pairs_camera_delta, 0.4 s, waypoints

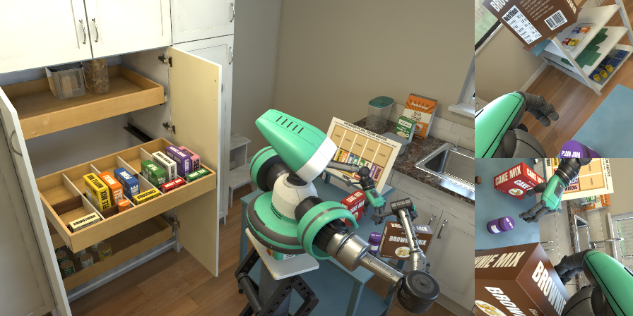R 670 279 1521, 47 80 38, 14 -49 86, 47, tips 16 16 124, 24 78 125, 7 78 125, -10 42 56, -22 42 51. L 639 284 1842, 3 89 45, -43 -39 81, 66, tips 15 -6 125, 24 -87 125, 7 -87 125, -10 -40 66, -22 -39 60. Base. Camera 2153, 4 -86 -50

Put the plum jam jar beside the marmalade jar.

R: position x=-1 y=-1 z=-1 grip=-15 thumb thumb_x=+4 thumb_y=+43 thumb_z=-15 index index_x=-2 index_y=-23 index_z=-5 middle middle_x=-2 middle_y=-22 middle_z=-7 ring ring_x=+0 ring_y=+0 ring_z=+0 little little_x=+0 little_y=+0 little_z=+0 | L: position x=+37 y=+58 z=+28 rotation rx=-2.1 ry=+0.9 rz=+1.7 grip=+1 thumb thumb_x=+0 thumb_y=+1 thumb_z=+0 index index_x=+0 index_y=+0 index_z=+0 middle middle_x=+0 middle_y=+0 middle_z=+0 ring ring_x=+0 ring_y=+0 ring_z=+0 little little_x=+0 little_y=+0 little_z=+0 | base forward=+0 left=+0 turn_left=+0.0
